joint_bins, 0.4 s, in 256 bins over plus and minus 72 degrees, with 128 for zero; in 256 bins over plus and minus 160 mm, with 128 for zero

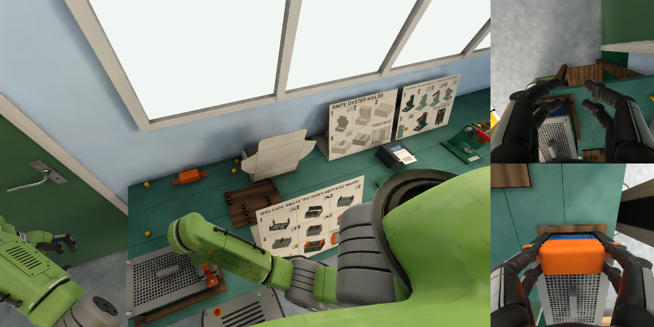R joints -51 -26 47 91 122 146 -7, 282 50 944, 0 0 -100, -100 1 0, 90, tips 19 -53 147, 18 52 147, -18 53 147, -18 -53 147. L joints 38 -14 68 59 119 148 -109, 406 454 1010, 0 0 -100, 98 -19 0, 34, tips 19 25 147, 18 -25 147, -18 -25 147, -18 25 147. Torso joints 824. Base. Head -20 53. Camera 101 -24 1662, 56 -21 -80, -34 -94 0

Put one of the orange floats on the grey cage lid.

128 129 126 129 130 126 129 152 128 128 128 128 128 128 128 128 128 128 128 128 128 128 128 128 128 128 128 70 128 128 128 128 128 128 128 128 128 128 128 128 128 128 128 128 128 128
